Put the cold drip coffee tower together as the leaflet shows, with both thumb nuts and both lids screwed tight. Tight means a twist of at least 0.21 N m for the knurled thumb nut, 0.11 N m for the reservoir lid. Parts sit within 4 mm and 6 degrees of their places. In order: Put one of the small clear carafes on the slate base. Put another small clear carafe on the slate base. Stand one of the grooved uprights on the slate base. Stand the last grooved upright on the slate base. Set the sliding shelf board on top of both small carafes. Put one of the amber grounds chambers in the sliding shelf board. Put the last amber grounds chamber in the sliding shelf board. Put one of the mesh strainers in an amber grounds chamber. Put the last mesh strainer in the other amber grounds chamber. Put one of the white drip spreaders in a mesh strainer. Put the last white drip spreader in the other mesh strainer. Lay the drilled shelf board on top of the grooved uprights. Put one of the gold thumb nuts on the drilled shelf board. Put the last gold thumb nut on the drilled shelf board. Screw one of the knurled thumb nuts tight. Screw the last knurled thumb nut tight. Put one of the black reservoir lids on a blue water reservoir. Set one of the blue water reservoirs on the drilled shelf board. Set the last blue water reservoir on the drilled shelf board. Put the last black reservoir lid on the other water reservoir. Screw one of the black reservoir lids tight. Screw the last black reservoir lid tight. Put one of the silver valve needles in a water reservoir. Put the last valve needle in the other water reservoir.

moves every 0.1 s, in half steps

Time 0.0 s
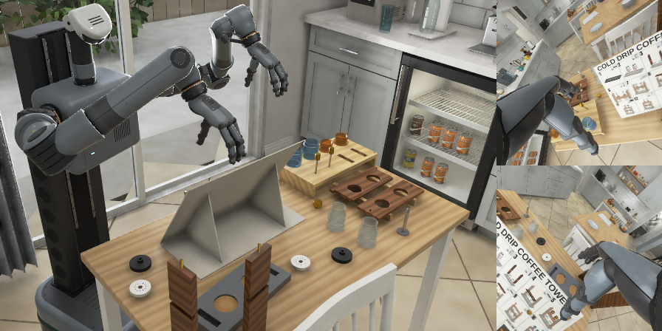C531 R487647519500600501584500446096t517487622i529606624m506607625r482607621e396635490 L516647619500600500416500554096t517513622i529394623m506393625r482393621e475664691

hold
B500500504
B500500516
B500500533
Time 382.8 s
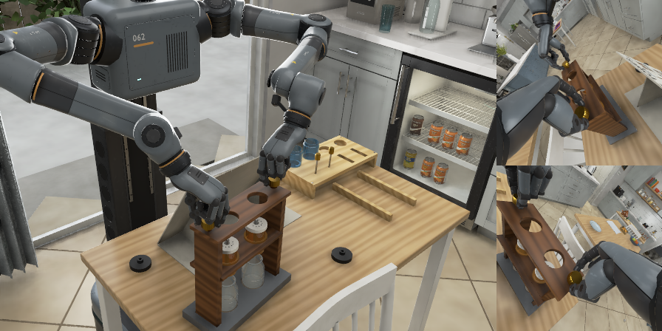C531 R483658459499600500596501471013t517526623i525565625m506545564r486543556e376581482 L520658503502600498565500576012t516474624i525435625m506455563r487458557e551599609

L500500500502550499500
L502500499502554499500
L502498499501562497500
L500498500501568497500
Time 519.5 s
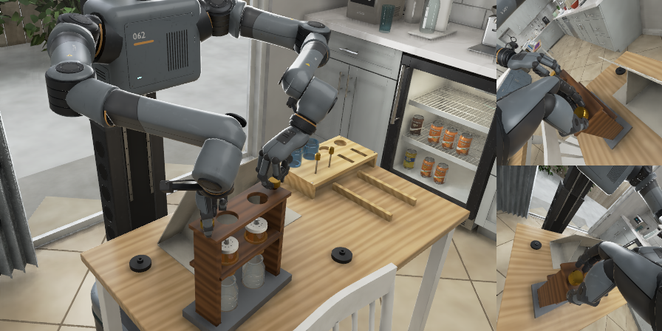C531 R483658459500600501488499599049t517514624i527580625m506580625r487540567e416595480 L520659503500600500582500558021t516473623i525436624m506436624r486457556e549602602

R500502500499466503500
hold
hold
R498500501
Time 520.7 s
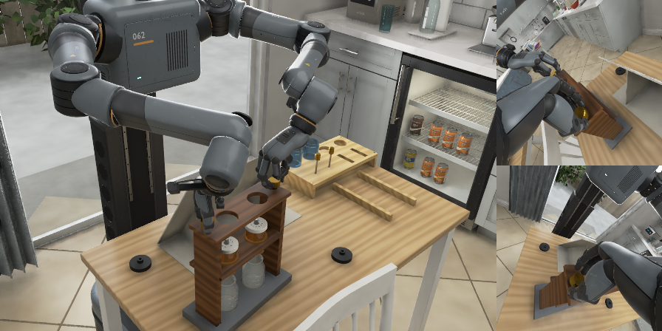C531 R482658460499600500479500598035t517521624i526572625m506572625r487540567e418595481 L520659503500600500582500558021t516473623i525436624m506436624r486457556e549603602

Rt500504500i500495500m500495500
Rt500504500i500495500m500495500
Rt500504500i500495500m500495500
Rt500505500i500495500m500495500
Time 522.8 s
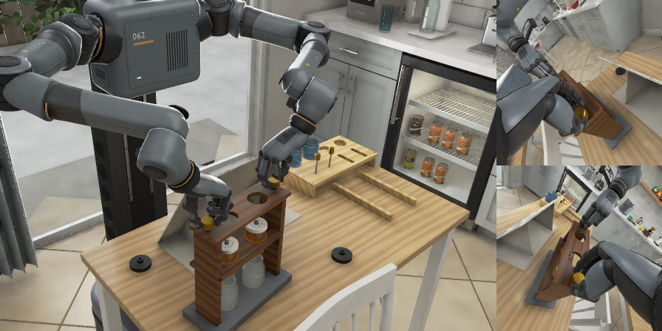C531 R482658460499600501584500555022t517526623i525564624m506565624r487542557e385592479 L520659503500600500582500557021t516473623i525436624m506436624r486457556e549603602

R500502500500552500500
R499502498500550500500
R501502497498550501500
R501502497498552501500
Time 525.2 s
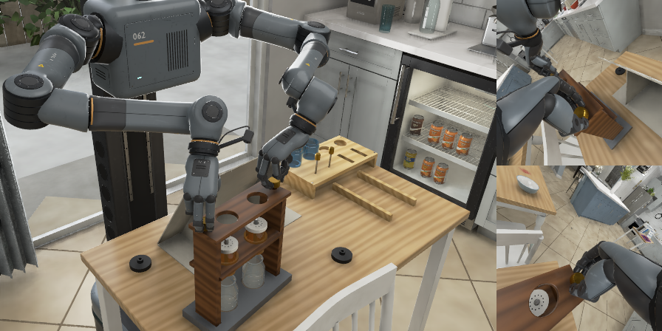C531 R483658459501600501484501401022t518526624i525563624m506565624r486542556e395602478 L520659503500600500582500557021t516473623i525436624m506435624r486457556e549603602

R497502499499550503500
R497502499498548501500
R497502499500530500500
hold
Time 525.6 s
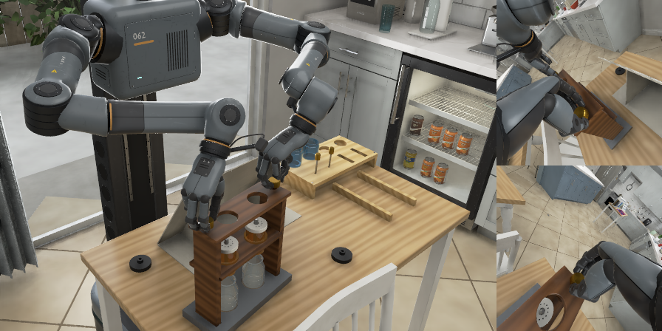C531 R483658459501600500454500411022t517526624i525563624m506565624r486542556e403606479 L520659503500600500582500557021t516473623i525436624m506435624r486457556e549603602

hold
R498500501500500500500
hold
R499500498
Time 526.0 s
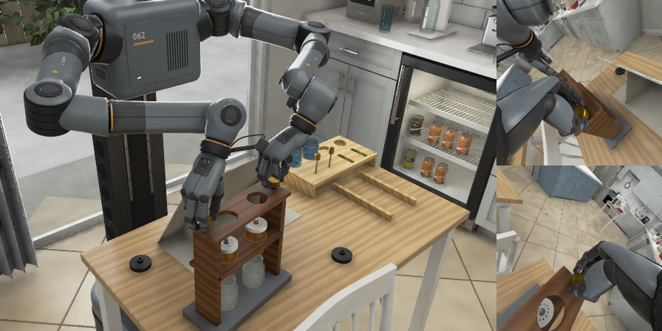C531 R483658459501600500453500412022t518526624i525563624m506565624r486542556e403606479 L520659503500600500582500557021t516473623i525436624m506435624r486457556e549603602

hold
Rt500514497i500495499m500493498r500501500 Lt502475492m500514493
Rt500506499i500498500m500497499
Rt500499500i500501500m500501500r500499500
Rr500499500
Rt500499500i500502500m500502500
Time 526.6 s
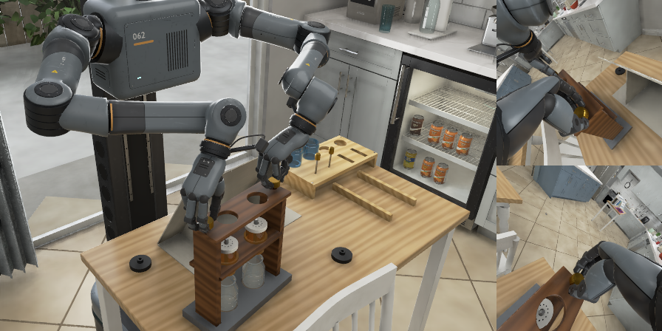C531 R483658459500600500453500412025t518523624i525564624m506566625r487542556e403606479 L520659503500600500582500557021t517473623i525436624m506436624r486457556e549603602

Rt500499500i500503500m500503500
Rt500497500i501506500m500505500r500500501
Rt499491499i501511500m500510500r500499505
Rt499490499i501511500m500510500r500499505
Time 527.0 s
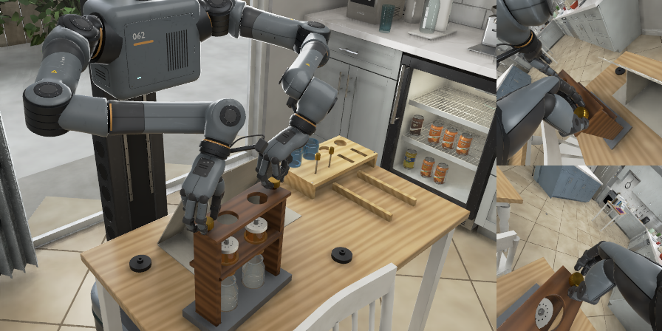C531 R482658459500600500453500412039t517517624i526573625m506574625r487541559e403606479 L520659503500600500582500557021t517473624i525436624m506436624r486457556e549603602

Rt499494500m500508500r500499505
Rt500499500r500499505
Rr500499505
Ri500501500
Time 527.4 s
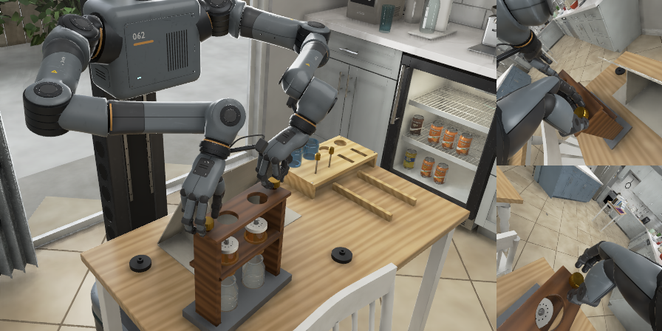C531 R483658459501600500453501412048t517514623i526578624m506579625r487540566e403606479 L520659503500600500582500557021t517473624i525436624m506436624r486457556e549603602

R502500499500490500500
R504502499500478500500
R504502499500462500500
R502502499500448500500
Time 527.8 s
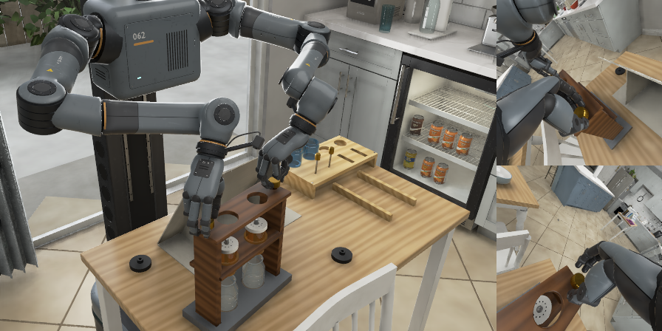C531 R484658459500600500473500404048t517514623i526579624m506579625r487540566e400605479 L520659503500600500582500557021t517473624i525436624m506436624r486457556e549603602

R501500502500440500500
R499500503500440500500e444478498
R499500503502440499500
R501498502502440499500
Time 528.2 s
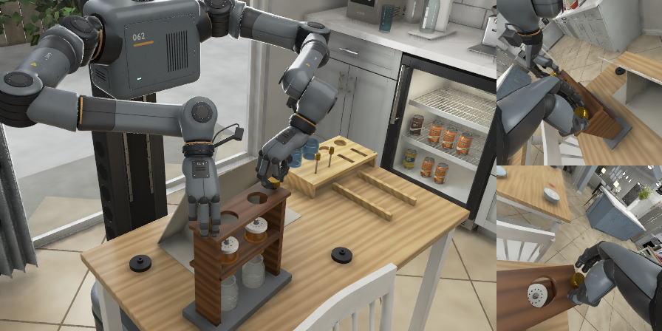C531 R483658459499600501518501402048t517514623i526579624m506579625r487540566e389601478 L520659503500600500582500557021t517473624i525436624m506436624r486457556e549603602

R500498500499438498500
R500500500499440498500
R499500503502440499500e458476508
R501500502502440499500
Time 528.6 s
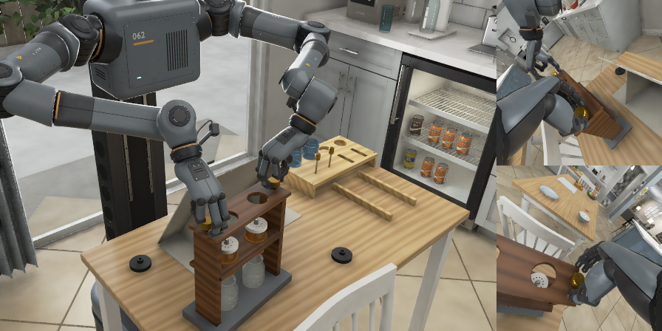C531 R484658460499600501559501420048t517514623i526579624m506579625r487540566e379597480 L520659503500600500582500557021t517473624i525436624m506436624r486457556e548602602

R500500500501440497500
R500502500501440497500
R500498500501440497500
R500498500502440499500
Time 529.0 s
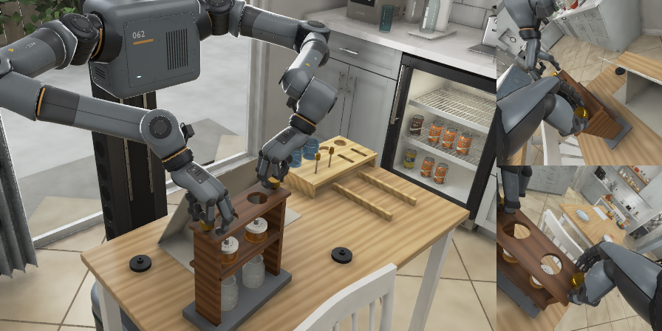C531 R484658460500600501589501454048t517514623i526579624m506579625r487540566e374592481 L520659503500600500582500557021t517473624i525436624m506436624r486457556e548602602

R500500500500440500500
R497500499500438500500
R498502501500438500500
R498500501500440500500
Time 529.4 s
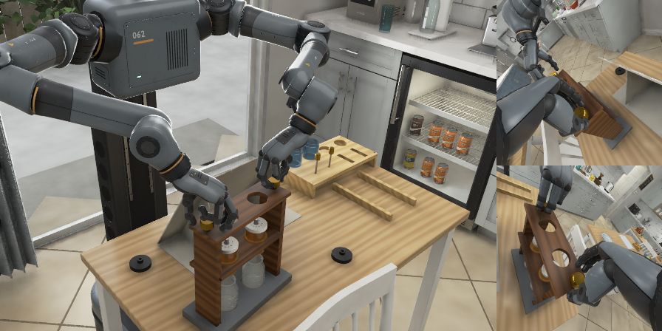C531 R483659460500600500600500498048t517514623i526579624m506579625r487540566e375589481 L520659503500600500582500557021t517473624i525436624m506436624r486457556e548602602

R498500501500440500500
R500496500502438499500
R501498502502438499500
R499500503500438500500
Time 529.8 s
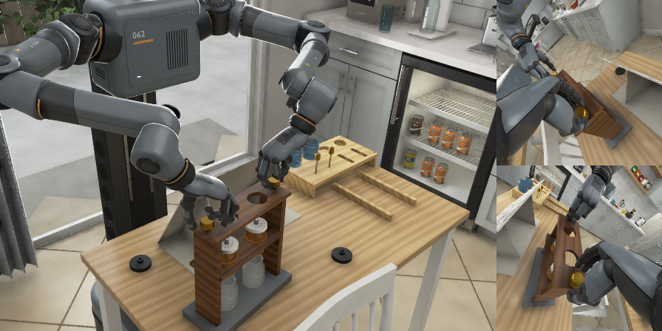C531 R483658460500600501591500542048t517514623i526579624m506579625r487540566e380592479 L520659503500600500582500557021t517473624i525436624m506436624r486457556e548602602

R498502501501438502500e548518492
R498500501501438502500
R500498500500438500500
R499500498500440500500
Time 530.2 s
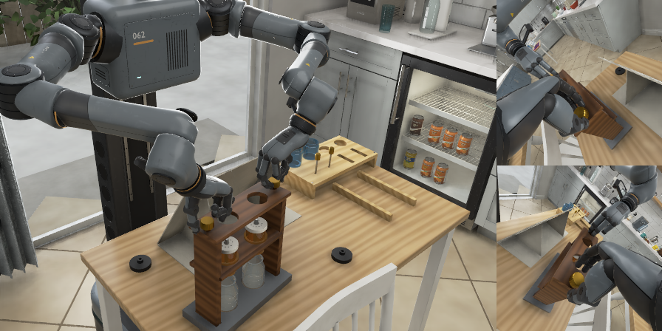C531 R483658460500600501562499578048t517514623i526579624m506579625r487540566e391596478 L520659503500600500582500557021t517473624i525436624m506436624r486457556e548602602

R497502499499440503500
R497500499498440501500
R498500501498440501500e563502503
R498500501499438503500
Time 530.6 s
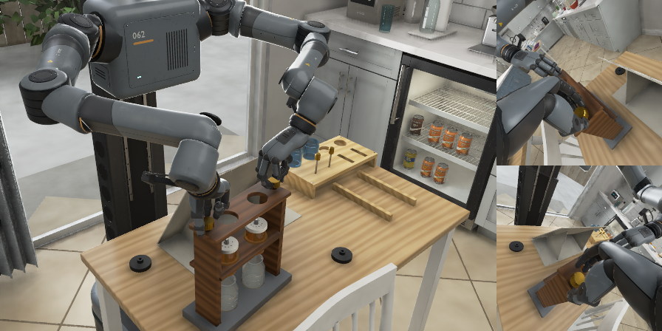C531 R482658460500600500521500598048t517514623i526579624m506579625r487540566e404599478 L520659503500600500582500557021t517473624i525436624m506436624r486457556e548602602

R499498498499438503500
R499500498500442500500
R500500500498460501500
R500500500
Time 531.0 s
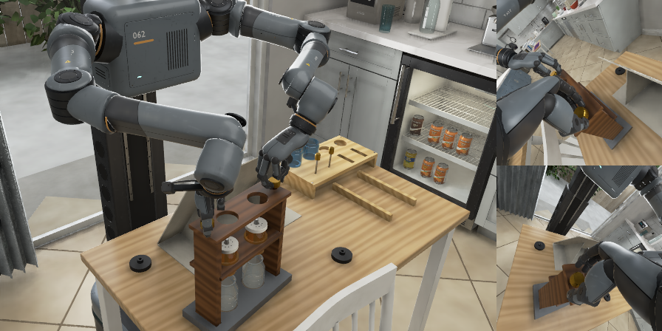C531 R482658460500600500486500599048t517514623i526579624m506579625r487540566e415599480 L520659503500600500582500557021t517473624i525436624m506436624r486457556e548602602

hold
hold
R500500500500500500500t500502500i500498500m500498500
Rt500505500i500495500m500495500
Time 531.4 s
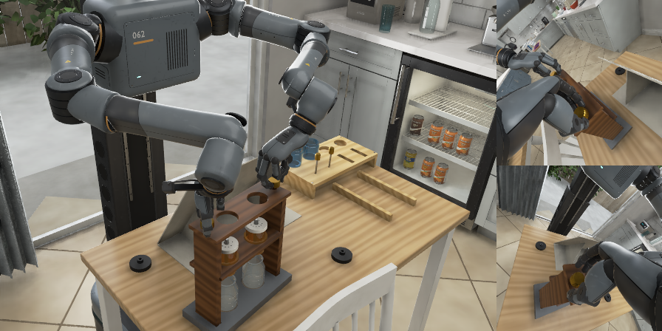C531 R482658460500600500486500599046t517515623i526578624m506578625r487540566e416599480 L520659503500600500582500557021t517473624i525436624m506436624r486457556e548602602

Rm500495500
Rt500504500i500495500m500495500
Rt500504500i500496500m500495500
Ri500496500m500495500
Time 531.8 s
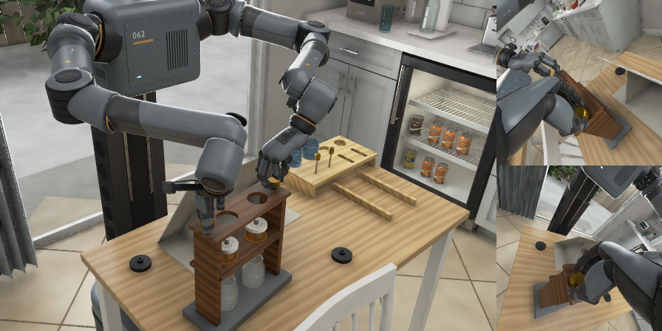C531 R482658460500600500486500599035t517521623i526572624m506571625r487540566e416599480 L520659503500600500582500557021t517473624i525436624m506436624r486457556e548602602

Rt500504500i500496500m500495500
Rt500504500i500496500m500495500
Rt500504500i500496500m500495500
Rt500504500i500496500m500495500
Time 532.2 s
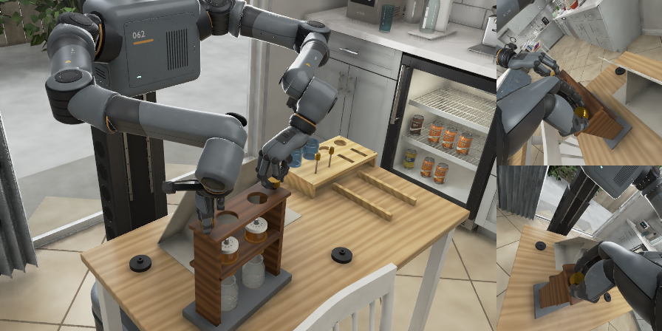C531 R482658460500600500486500599026t517524624i525567624m506566625r487540566e416599480 L520659503500600500582500557021t517473624i525436624m506436624r486457556e548602602

R500500500500502500500t500499500i500496500m500499500
R500500500500516500500i500496500
R500500500500536500500t500503499i500499500m500497499e470496492
R500500500500548500500t501510498i500497499m500494498r500501499
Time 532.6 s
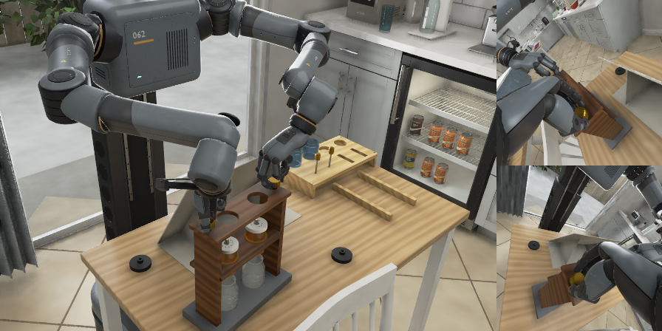C531 R482658460499600500504500600025t517524623i525565625m506566625r487540566e412599480 L520659503500600500582500557021t517473624i525436624m506436624r486457556e548602602

R500500500500552500500t501515497i500495498m500492497r500500497
R501500502500552500500t502517496i499493498m500491497
R501498502500550500500r500500497e449492493
R503500501502550499500r500500497
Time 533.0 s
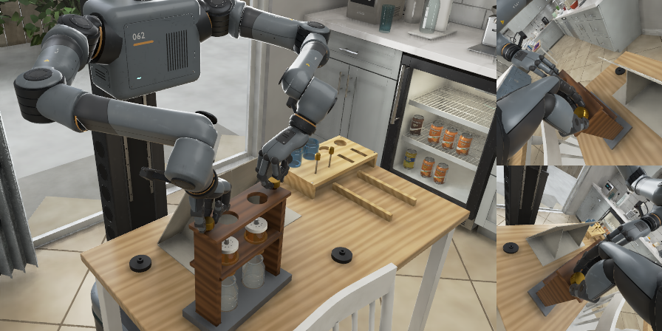C531 R482658460499600500541501591022t517526623i525564624m506565625r487540563e402598478 L520659503500600500582500557021t517473624i525436624m506436624r486457556e549603602

R502500499502550499500r500500497
R502500499499550498500r500500497
R502500499499550498500
R501500502500550500500t501515496r500501497e455482503
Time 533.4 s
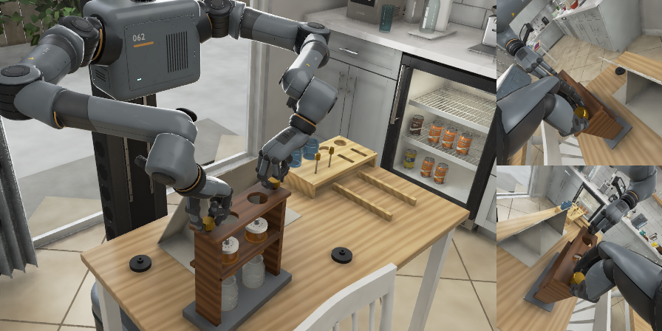C531 R483658460499600501572500570022t517526623i525564624m506565625r487540559e391597478 L520659503500600500582500557021t517473624i525436624m506436624r486457556e549603602

R500500500500550500500
R502500499500548500500
R503500501500548500500r500501499
R500500500500550500500
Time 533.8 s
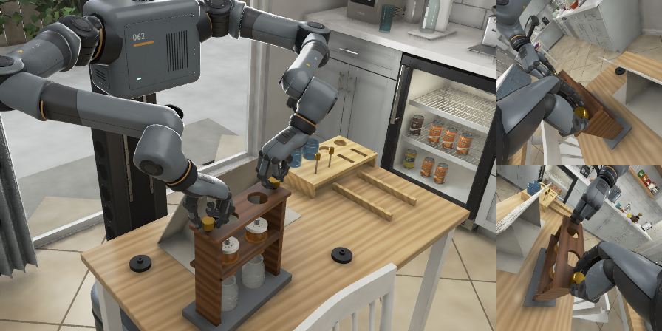C531 R483658460499600501592501539022t517526623i525564624m506565625r487542557e382593479 L520659503500600500582500557021t517473624i525436624m506436624r486457556e549603602

R499500498500550500500
R499500498500550500500
R502500499498550501500e477474508
R502500499498552501500
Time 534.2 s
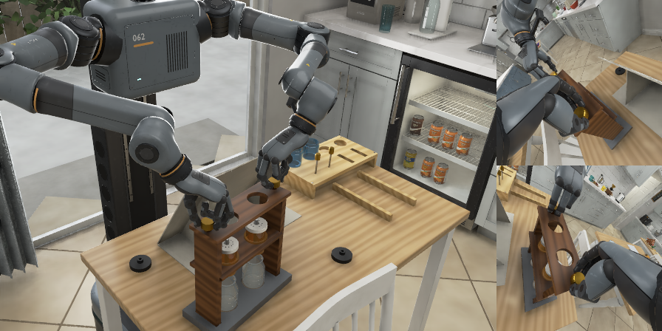C531 R483658460499600500600501503022t517526623i525564624m506565625r487542557e377588481 L520659503500600500582500557021t517473624i525436624m506436624r486457556e549603602

R501500497500550500500 Lt502475492i499514496m500513495
R499500498499550498500
R499498498499552498500
R499498498500550500500
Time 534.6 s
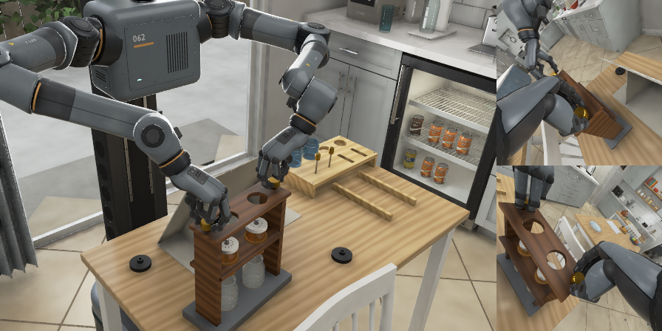C531 R483658460500600501594501465022t517526623i525564624m506565625r487542557e374588482 L520659503500600500582500557021t517473624i525436625m506436624r486457556e549603602

R502500499500550500500
R502500499500552500500
R502500499500552500500
R501500497500550500500
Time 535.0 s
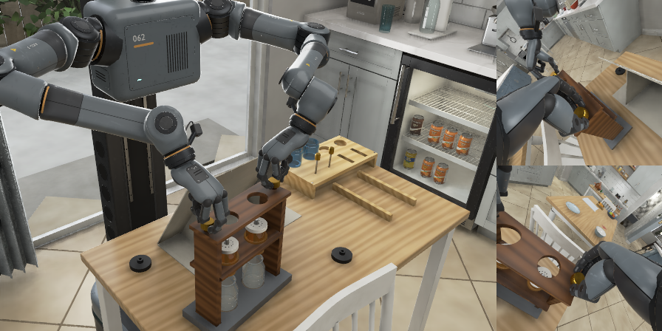C531 R484658460500600501574501433022t517526623i525564624m506565625r487542557e375592481 L520659503500600500582500557021t517473624i525436625m506436624r486457556e549603602

R500498500500550500500
R500498500500550500500
R502498499500550500500
R502498499498550501500
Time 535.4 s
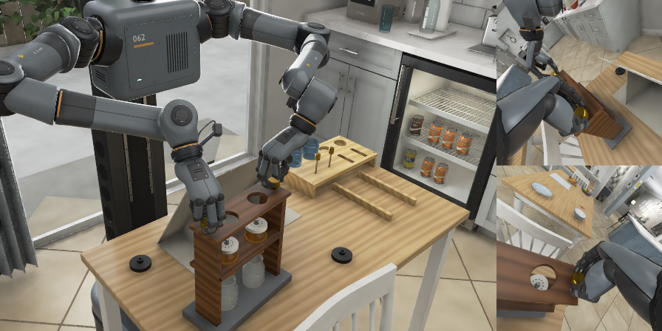C531 R484658459501600501545501410022t517526623i525564624m506565625r487542557e380595480 L520659503500600500582500557021t517473624i525437625m506436624r486457556e549603602

R500500500499550503500
R499500498501550502500
R499500498500550500500e543508496
R500498500500550500500
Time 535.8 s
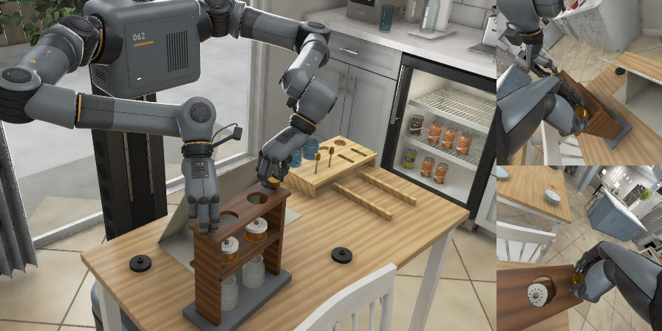C531 R484658459501600501508501400022t516526623i525564624m506565625r487542557e389599478 L520659503500600500582500557021t517473624i525436625m506435624r486457556e549603602

R500500500501550502500
R500500500501550502500
R500498500500548500500
R500498500500532500500
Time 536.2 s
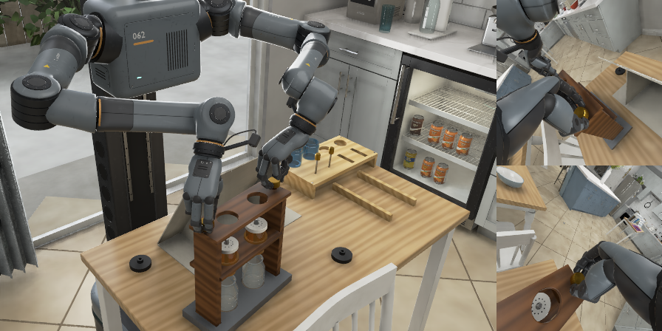C531 R483658459501600501473501404022t516526623i525564624m506565625r487542557e398602478 L520659503500600500582500557021t517473624i525436625m506436624r486457556e548602602

R500498500499512503500
hold
R500498500500500500500
Rt502513497i500495499m500492497r500501499
Rt501506499i500498499m500497499r500501500
Rt500499500i500501500m500501500r500499500
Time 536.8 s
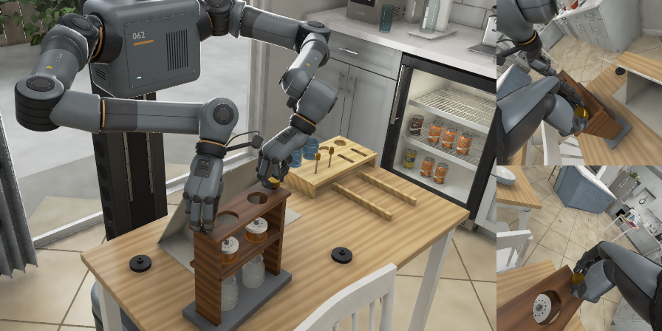C531 R483658459500600500471500404024t516525624i525564624m506565625r486542557e400602478 L520659503500600500582500557021t517473624i525436625m506436624r486457556e548602602

Rt500499500r500499501
Rt500499500i500502500m500502500
Rt500498500i500502500m500502500
Rt500496500i500505500m500505500
Rt500490499i501511500m500511499r500499504
Rt500492500i501511500m500511499r500499505
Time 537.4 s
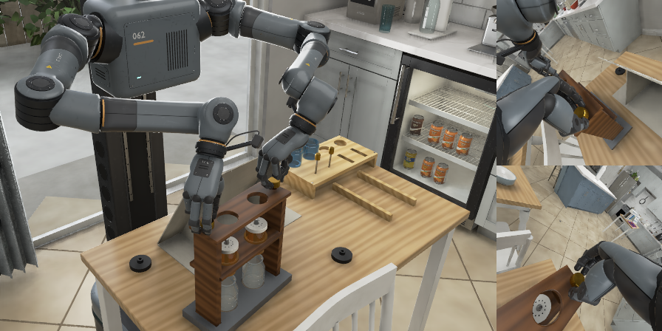C531 R483658459500600500471500404040t516517623i526573624m506574625r487541559e400602478 L520659503500600500582500557021t517473624i525436625m506436624r486457556e548602602

Rt500495500i501508500r500499506
Rm500503500r500500505
Rr500500504
hold
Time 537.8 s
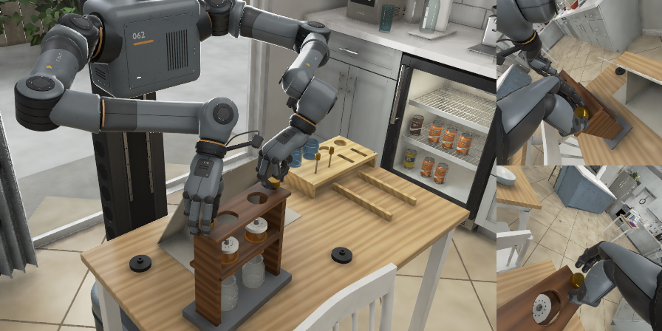C531 R483658459500600500471500404048t516514623i526578624m506579624r487541566e400602478 L520659503500600500582500557021t517473624i525436625m506436624r486457556e548602602

R500500500500492500500
R500502500500480500500
R500502500500462500500e465484497
R500500500500448500500
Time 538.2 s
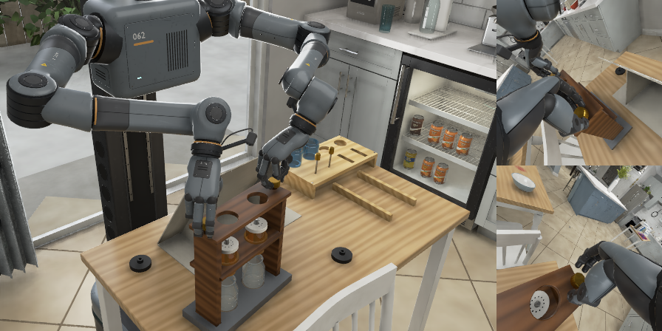C531 R484659459500600500491500400048t516514623i526579624m506579624r487541566e396601478 L520659503500600500582500557021t517473624i525436625m506436624r486457556e549603602

R501498502500440500500
R501498502502438499500
R499500503501438497500
R501500502501438497500e448476508
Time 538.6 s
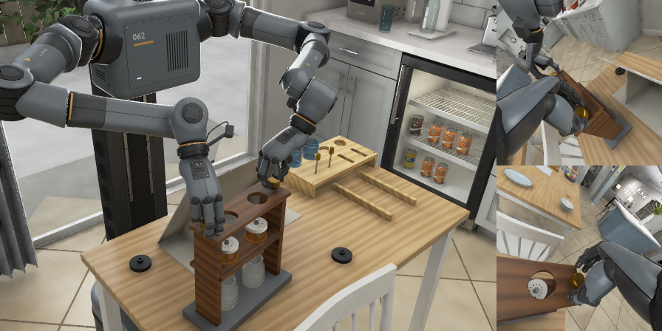C531 R484658459500600501536501407048t516514623i526579624m506579624r487541566e385597479 L520659503500600500582500557021t517473624i525436625m506436624r486457556e549603602

R500500500500438500500
R500498500500438500500
R498500501501438497500
R498500501501440497500
